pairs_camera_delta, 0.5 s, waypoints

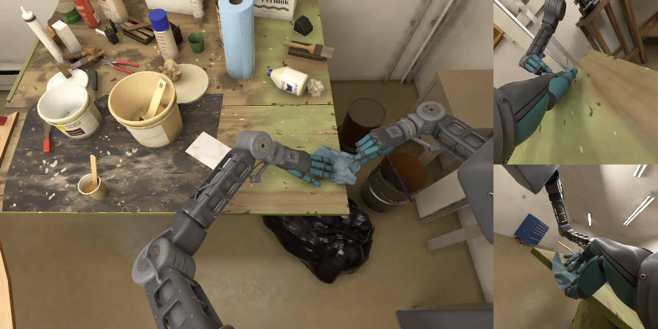R 327 -11 852, -60 57 56, -70 -4 -71, 31, tips 15 15 124, 15 78 125, 6 44 72, -10 41 66. L 158 33 889, 20 36 91, -98 0 22, 28, tips 56 -104 74, 27 -144 97, 4 -150 106, -18 -145 98. Base. Camera 1587, -4 -46 -89

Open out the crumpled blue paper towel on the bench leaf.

R: position x=+2 y=+1 z=+0 rotation rx=+0.3 ry=+0.5 rz=+0.4 grip=-2 thumb thumb_x=+0 thumb_y=+1 thumb_z=+0 index index_x=+0 index_y=-2 index_z=+0 middle middle_x=+0 middle_y=-1 middle_z=+2 ring ring_x=+0 ring_y=+0 ring_z=+0 | L: position x=-1 y=+4 z=+4 rotation rx=-0.3 ry=-1.7 rz=+0.8 grip=-3 thumb thumb_x=-1 thumb_y=+0 thumb_z=+0 index index_x=+0 index_y=+0 index_z=+0 middle middle_x=+0 middle_y=+5 middle_z=+5 ring ring_x=+0 ring_y=-1 ring_z=+0 | base forward=+0 left=+0 turn_left=+0.0
